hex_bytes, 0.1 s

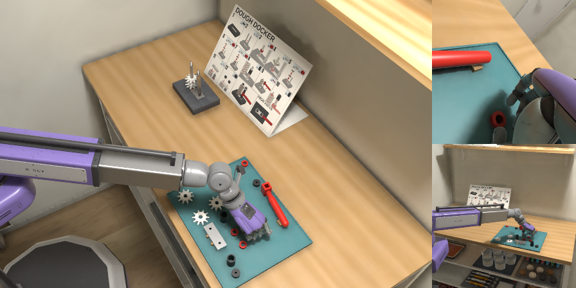R 110 1151 601, 0 100 0, 81 0 -58, 17, tips 17 23 104, 17 73 105, 6 36 87, -9 31 78, -18 33 71. Base. Camera 1172, 0 78 63, 100 0 0

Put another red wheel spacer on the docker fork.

7FD801823800800800D2F800800800800800800800800800800800800800800800800800800
